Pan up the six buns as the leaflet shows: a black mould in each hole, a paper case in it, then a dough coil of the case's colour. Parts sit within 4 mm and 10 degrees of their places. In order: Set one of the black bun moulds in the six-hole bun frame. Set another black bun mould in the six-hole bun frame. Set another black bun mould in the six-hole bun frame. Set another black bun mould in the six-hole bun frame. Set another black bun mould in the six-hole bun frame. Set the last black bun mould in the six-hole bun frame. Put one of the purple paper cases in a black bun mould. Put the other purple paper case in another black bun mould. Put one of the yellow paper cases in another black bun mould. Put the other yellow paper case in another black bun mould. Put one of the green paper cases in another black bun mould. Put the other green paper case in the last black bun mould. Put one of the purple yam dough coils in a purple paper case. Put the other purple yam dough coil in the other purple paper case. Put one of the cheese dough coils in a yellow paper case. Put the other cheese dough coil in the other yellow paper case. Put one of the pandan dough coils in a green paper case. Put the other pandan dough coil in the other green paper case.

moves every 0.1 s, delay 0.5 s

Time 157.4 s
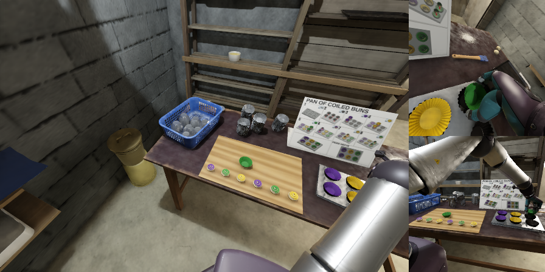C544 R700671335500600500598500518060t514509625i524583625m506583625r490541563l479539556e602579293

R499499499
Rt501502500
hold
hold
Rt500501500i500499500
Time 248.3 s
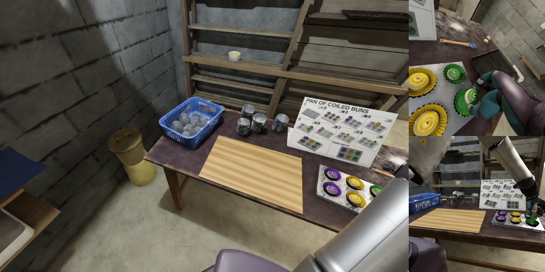C544 R689667315500600500599500511038t515519625i524573625m507571625r490541562l479540556e596562284

R499505499
hold
hold
hold
hold
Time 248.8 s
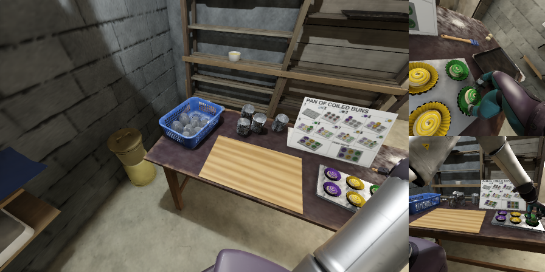C544 R689673315500600500599500511038t515519625i524573625m507571625r490541562l479540556e597565285

hold
hold
R498500500
hold
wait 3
R499499499t500502500m500499500r500500499
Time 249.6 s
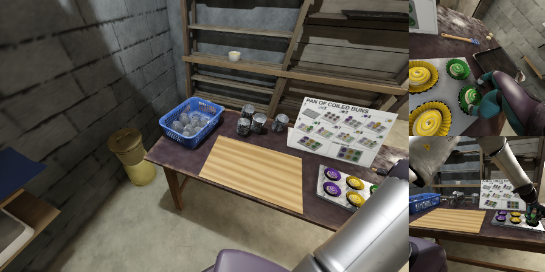C544 R689674315500600500599500511038t515519625i524573625m507571625r490541562l479540556e597566286

R499498499t500499500i500500501m500500501r500500499
R499495499t500498500i500502500m500502500r500500501
R499492499r500500501
hold
Rt500501500i500499500m500502500r500500501l500500501
Ri500499500r500500502l500500502
Rl500499502
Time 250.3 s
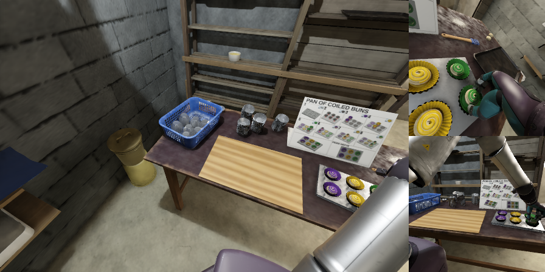C544 R689674315500600500599500511038t515519625i524573626m507571626r490541561l479540556e597565286

Rr500500502l500500502
R499497500t500495500i500506500m500506500r500500502l500500502
R499491499t500483500i500518500m500518500
R499483499t500476500i500524500m500524500
R499471498
R498461500
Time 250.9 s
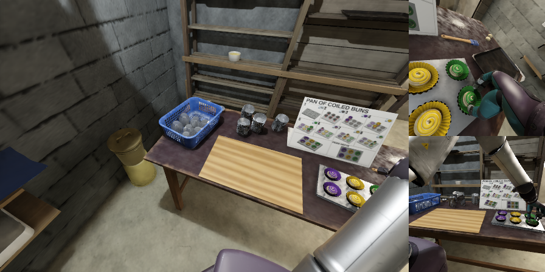C544 R689672315500600500599500511041t515519625i524574625m507574625r490541564l479539558e597564285

R497450501500499500500
R496446502500498500500
R494450499500494500500
R490460496500490500500
R484474491500485500500
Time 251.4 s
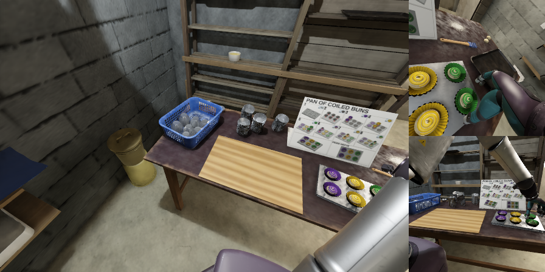C544 R688664315500600500599500511090t515494625i524599626m507599625r490541566l479540560e594560283

R480485489500482500500
R480492488500481500500
R482496490500483500500
R487498493500487500500
R492500496500492500500
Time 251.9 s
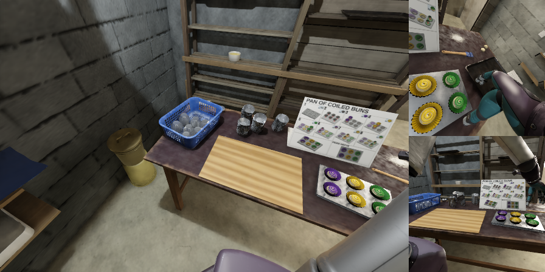C544 R686645315500600500598500519091t515493625i524599625m507600625r490541566l479540560e589552275

R496500498
hold
hold
hold
R503503504501501501500t500511500i500488500m500488500
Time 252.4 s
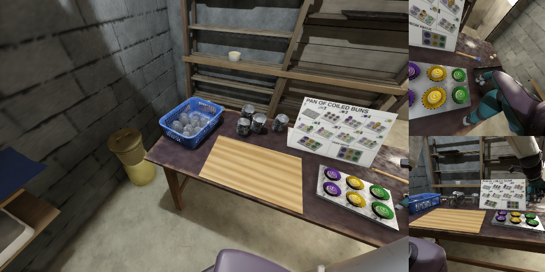C544 R679643311500600500590500543091t515493625i524599625m507600625r490541566l479540560e588546260

R509509510501503500500
R517519520500506500500t500509500i500490500m500488500
R524528529500509500500t500509500i500489500m500488500
R528534537500511500500t500510500i500489500m500488500
R531537541500512500500i500489500m500488500
R530537539500512499500t500508500i500489500m500489500
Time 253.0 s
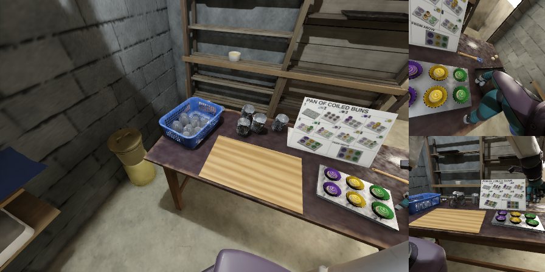C544 R679644311500600500590500543077t515500625i524592626m507593626r490541566l479540560e589546260

R528535534500512499500t500509500i500494500m500494500
R522528527500509499500t500510500i500495500m500496500
R516521521500507499500t500502499i500496499m500497499e510533521
R509512513t500503499r500500498l500500498
R504507506500503499500t500503500i499500500m499500500r500499500l500499500
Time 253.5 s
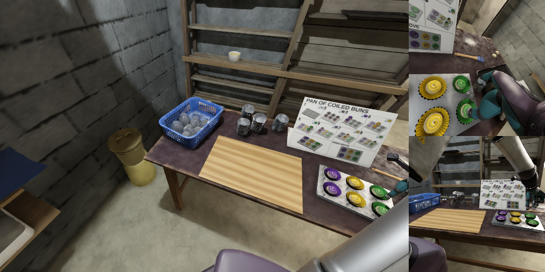C544 R692659327499600500596501528043t515515625i524573626m507572626r490541566l479540560e599563280

R501503502i500501500m500501500
hold
Rr500500501
hold
hold
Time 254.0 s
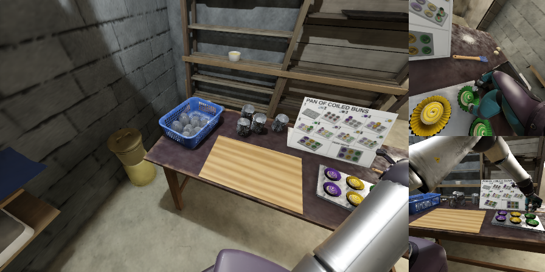C544 R699668336499600500598501518029t515523624i524567625m506567625r490540565l478539559e603576289

R499504500
R499510500
R499514500
R499514500
R499511500
R500508499
hold
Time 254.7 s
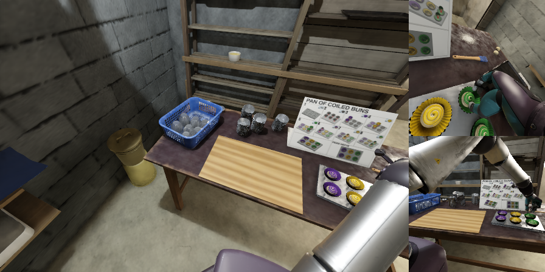C544 R699669336500600500598500518028t515525625i524568625m507568625r490540566l478538559e603577290

R501502498
R501501497m500500501
hold
Rt499501499
Rm499499500
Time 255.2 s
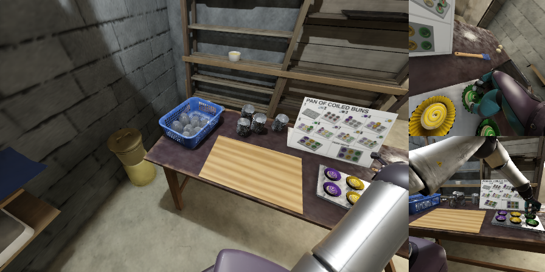C544 R699674336500600500598500518028t515525625i524568625m507568625r490540566l478538559e604580291

hold
hold
R499494499t499496500i500505500m500504499
R500489499t499495500m500505499
R500488500t500495500
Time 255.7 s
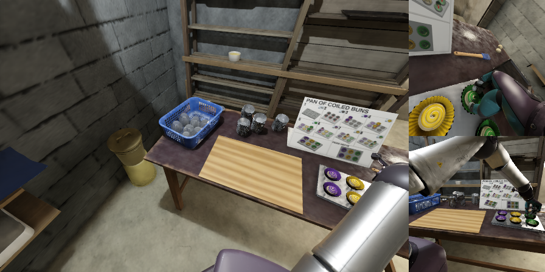C544 R700675336500600500598500518029t515525624i524568625m507569626r490540566l478538559e605580291

Rt500498500m500501500
hold
hold
R499499499
hold
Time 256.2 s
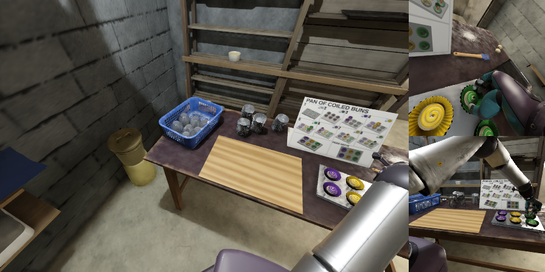C544 R700673336500600500598500518036t514521624i524572625m506573625r490540566l478538559e604580291

R499495499t500488500i500513500m500513500
R499487499t500476500i500525500m500525500
R499474499t501476500i500523500m500523500
R499460499
R498451498
R496447496500499500500t500499500
R490451489500497500500
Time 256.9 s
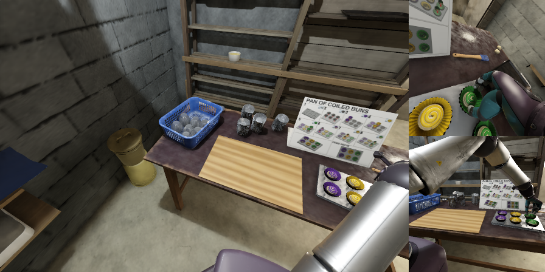C544 R700671336500600500598500518063t514508625i524587626m506587626r490540566l478538559e604578290

R482458481500494500500
R473469470500490500500
R465479461500488500500
R462489456500487500500
R463495457500487500500
